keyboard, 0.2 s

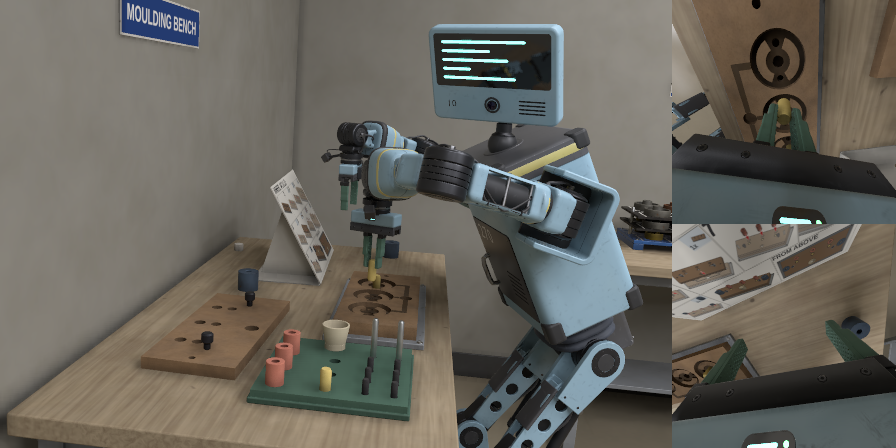R 60 348 2102, 1 100 0, 25 0 97, 110. L 111 405 1614, -1 100 -2, -89 0 46, 18. Base. Camera 519, 1 19 98, 100 -6 0

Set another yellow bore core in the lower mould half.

L> d7 f18 w33 x18
